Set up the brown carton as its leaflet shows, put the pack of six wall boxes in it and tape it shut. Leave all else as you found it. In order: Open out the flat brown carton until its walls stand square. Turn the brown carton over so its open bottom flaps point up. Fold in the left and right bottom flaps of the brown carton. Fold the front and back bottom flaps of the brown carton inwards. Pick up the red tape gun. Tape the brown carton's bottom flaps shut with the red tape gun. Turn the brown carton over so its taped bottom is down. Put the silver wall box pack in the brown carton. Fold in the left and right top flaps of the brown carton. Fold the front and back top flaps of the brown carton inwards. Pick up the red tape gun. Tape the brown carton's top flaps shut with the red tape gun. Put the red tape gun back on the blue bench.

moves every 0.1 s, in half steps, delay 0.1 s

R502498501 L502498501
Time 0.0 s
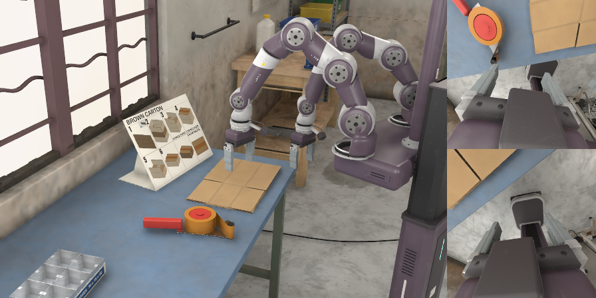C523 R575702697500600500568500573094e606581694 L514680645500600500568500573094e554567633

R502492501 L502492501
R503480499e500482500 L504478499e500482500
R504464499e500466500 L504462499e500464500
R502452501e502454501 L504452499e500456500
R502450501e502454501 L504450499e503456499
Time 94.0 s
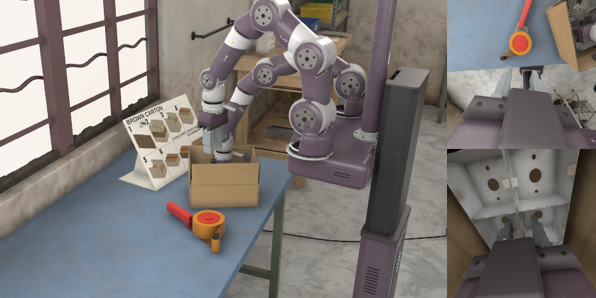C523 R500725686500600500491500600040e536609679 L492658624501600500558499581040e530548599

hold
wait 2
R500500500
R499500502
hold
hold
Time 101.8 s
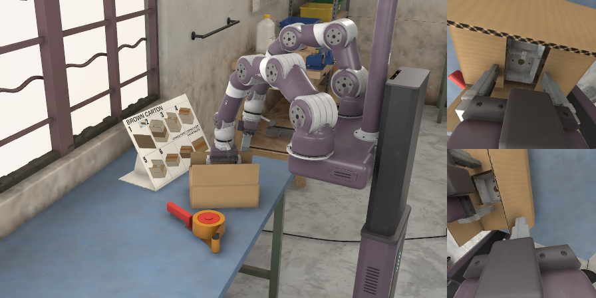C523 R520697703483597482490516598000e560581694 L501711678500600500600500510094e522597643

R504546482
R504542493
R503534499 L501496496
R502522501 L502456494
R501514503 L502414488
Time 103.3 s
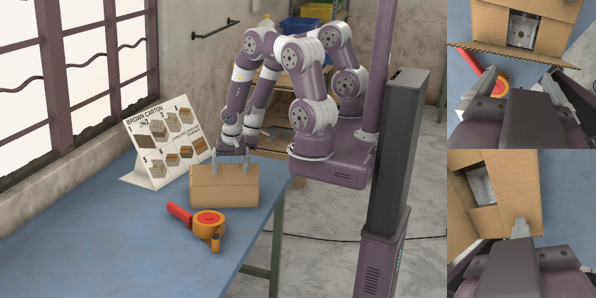C523 R520708699483597481491517598000e557591693 L506694656499599517600500510094e526574624

L496498560
L495510558502500501500
L495526551
L495538545
L497544533
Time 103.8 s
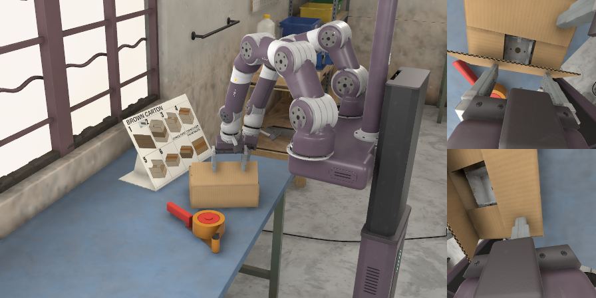C523 R520708699483597482491517598000e557591693 L506697670499599516600499510094e525580633

L498546518
L500540506
L503532499
L502524494
L502518494
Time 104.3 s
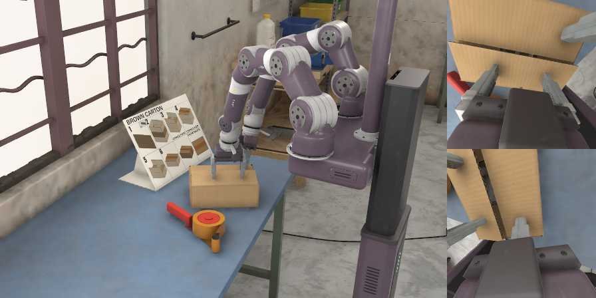C523 R520708699483597481491517598000e557591693 L505707676498598518600500510094e524589638

hold
hold
R502476505 L503480484
R501446509 L506450477
R500420513 L506422470
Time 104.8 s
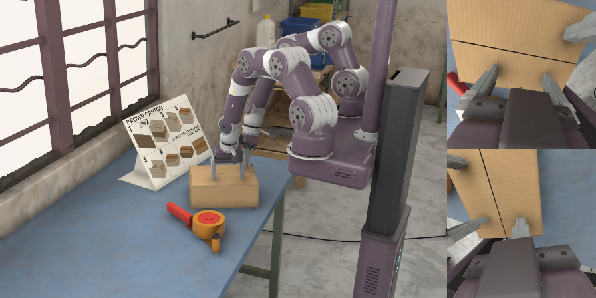C523 R520708699483597481491517598000e558589693 L505708676498598518600500510094e524589637

R502404520501498498540 L500408462498496499472
R504406544506488496540 L475434443494482498500
R504414569511482493540 L443468426489466494500
R505426590513486492540 L422490418487460494500
R511440605514492490534 L415502416489458494500
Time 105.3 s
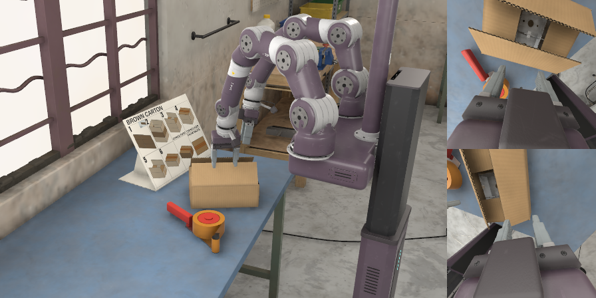C523 R521683710486598485484513598046e563572694 L499689663498599514597498523066e522572627

R526454610515496488500 L414502418489458496500
R543460610515500488500 L417498417489458496500
R556460602513504487500 L418494417488458498500
R561452593513510487500 L423492423488462498500
R551438587509514492500 L452494450492478499500
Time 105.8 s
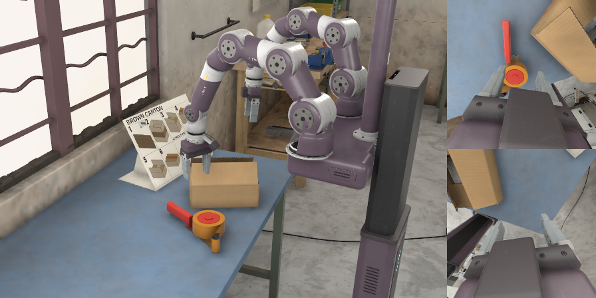C523 R527671736495600495481504598080e568568702 L478690643500600505583497556066e508574616

R537428578504514495500 L484498480496492501500
R522452548
R511484518503504499500
R503496503503502499500
hold
